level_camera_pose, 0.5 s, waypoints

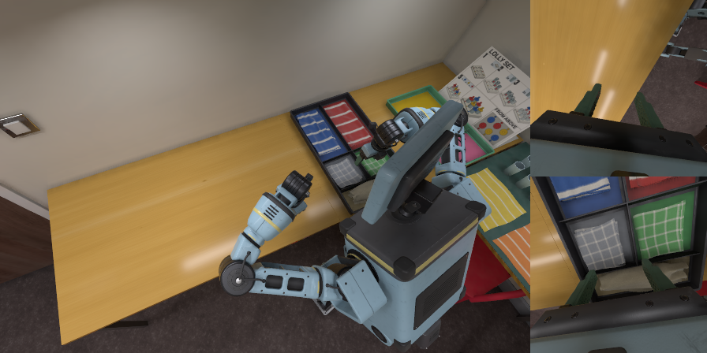R 471 980 604, -3 100 6, 91 0 41, 80. L 120 942 366, -2 100 5, 56 5 -83, 60. Base. Camera 1943, 4 89 46, 100 -4 0
R618745401497600506591500541080 L530736341498600505556505417060 B500500500

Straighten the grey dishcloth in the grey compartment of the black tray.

R614745409497600506591500541080 L530735341 B467505500
